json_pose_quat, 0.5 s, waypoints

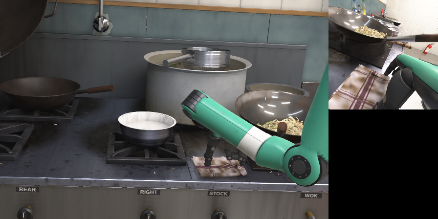R 504 -176 847, 21 -22 -95, -67 -74 2, 64, tips 21 1 154, 21 115 155, 9 54 93. Camera -270 1067 1442, 62 -73 -29, -75 -66 6
{"arm": {"position": [0.504, -0.176, 0.847], "rotation": [0.065, 0.922, -0.355, 0.138], "gripper": 0.064, "thumb": [0.021, 0.001, 0.154], "index": [0.021, 0.115, 0.155], "middle": [0.009, 0.054, 0.093]}}

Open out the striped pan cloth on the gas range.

{"arm": {"position": [0.513, -0.168, 0.847], "rotation": [0.073, 0.919, -0.363, 0.137], "gripper": 0.053, "thumb": [0.021, 0.009, 0.153], "index": [0.022, 0.105, 0.155], "middle": [0.009, 0.054, 0.092]}}
